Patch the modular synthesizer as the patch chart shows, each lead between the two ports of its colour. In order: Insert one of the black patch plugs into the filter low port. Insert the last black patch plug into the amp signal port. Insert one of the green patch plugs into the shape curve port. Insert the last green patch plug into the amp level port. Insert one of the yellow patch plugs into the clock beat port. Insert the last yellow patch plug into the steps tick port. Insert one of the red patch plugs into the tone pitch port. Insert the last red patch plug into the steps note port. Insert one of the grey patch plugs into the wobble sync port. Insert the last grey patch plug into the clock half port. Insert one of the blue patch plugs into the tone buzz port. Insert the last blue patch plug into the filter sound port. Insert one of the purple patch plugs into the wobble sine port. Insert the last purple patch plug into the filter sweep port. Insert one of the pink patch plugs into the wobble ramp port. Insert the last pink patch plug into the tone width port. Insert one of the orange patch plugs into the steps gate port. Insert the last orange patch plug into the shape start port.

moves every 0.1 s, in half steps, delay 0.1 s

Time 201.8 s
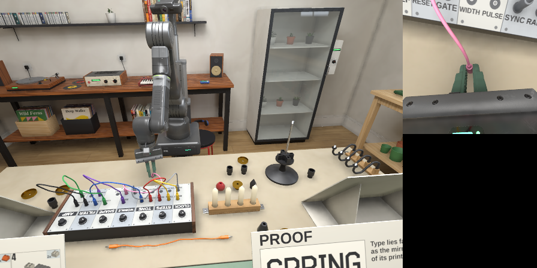C530 R443649425510596472405500468010e457515479

R523436405447498481500
R521456418454498483500
R518478429462500486500
R514508448475500489500
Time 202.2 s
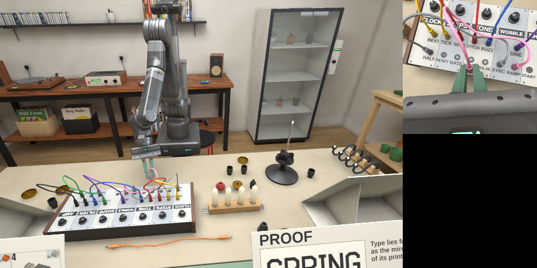C530 R447639407520578441405499467010e453515481

R510528469486500493500
R505522483
R503508493498498498500
hold
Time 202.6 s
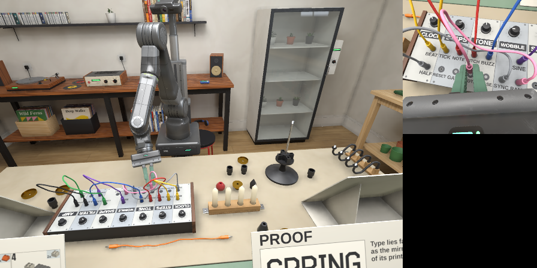C530 R448643403522573436406500467010e450518476

hold
R501510496500500500500
R501516496498500498500
R500514498498500498500
